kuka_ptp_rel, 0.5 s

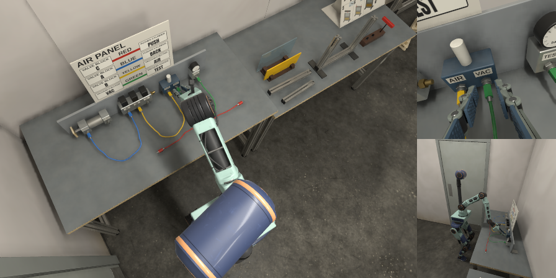R joints -2 50 -21 111 -33 -39 -148, 684 -107 75, 79 3 -61, 3 -100 0, 34. Torso joints 387. Base. Camera -42 223 1376, 30 -23 -93, -52 -85 4

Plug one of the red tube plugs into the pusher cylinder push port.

PTP_REL {A1 5.77, A2 -7.10, A3 0.33, A4 7.11, A5 -22.06, A6 -9.03, A7 0.13}
GRIP(36.7)
